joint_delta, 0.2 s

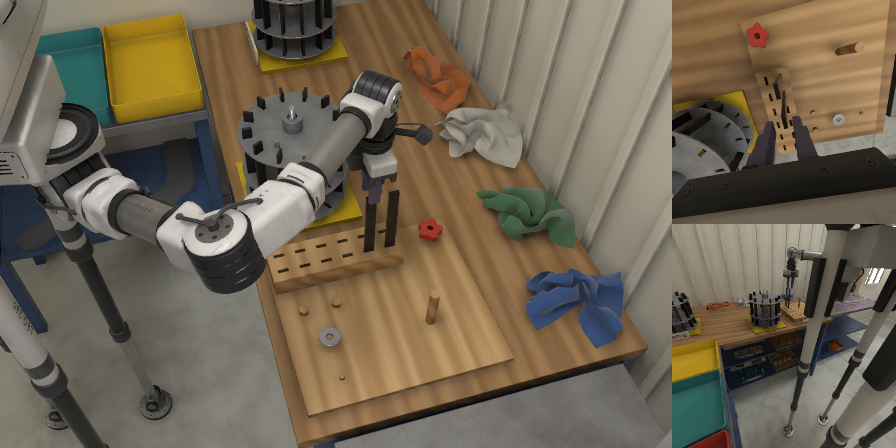R joints 47 104 -85 102 -75 92 43, 732 48 1051, -1 0 -100, 23 -97 0, 24. Torso joints 686. Base. Camera 615 -806 1987, 4 64 -77, 100 -7 0

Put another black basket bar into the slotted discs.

R503487482511480481509500
